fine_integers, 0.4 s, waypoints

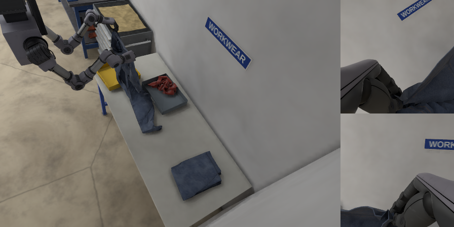R 633 -167 1282, 45 55 -70, 88 -14 45, 0, tips 11 38 124, 20 48 125, 5 50 127, -11 47 122, -28 48 109. L 633 154 1282, 44 -16 -88, -83 31 -47, 0, tips 11 -41 123, 21 -49 125, 5 -51 127, -11 -47 122, -28 -48 109. Base. Camera 106 -1370 2415, 39 43 -81, 86 -48 16
63264,-16658,128210,-19978,-20047,-11788,0,1140,3794,12359,2049,4825,12495,500,5020,12727,-1076,4727,12199,-2830,4818,10920,63281,15427,128223,-16015,23034,-5724,0,1132,-4141,12325,2056,-4905,12521,500,-5112,12654,-1077,-4732,12210,-2832,-4822,10884,0,0,0

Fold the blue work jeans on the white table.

63261,-16758,132931,-19984,-20048,-11791,0,1956,7276,10533,1850,2830,11493,500,3597,11916,-1077,4736,12199,-2874,4804,10921,63356,15511,132964,-16004,23019,-5702,0,2011,-7489,10506,1864,-2797,11447,500,-3883,11958,-1127,-4784,12184,-2870,-4888,10968,7,0,0
